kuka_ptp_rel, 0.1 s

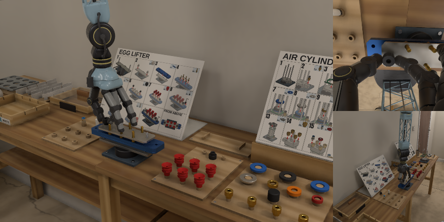R joints -13 71 -5 106 52 6 54, 611 86 900, 0 0 -100, -7 -100 0, 21, tips 0 -23 176, 30 97 175, 0 21 178, -30 95 176. Torso joints 867. Base. Camera -279 -722 1381, 79 50 -36, 53 -85 -1

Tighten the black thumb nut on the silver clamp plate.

GRIP(22.3)
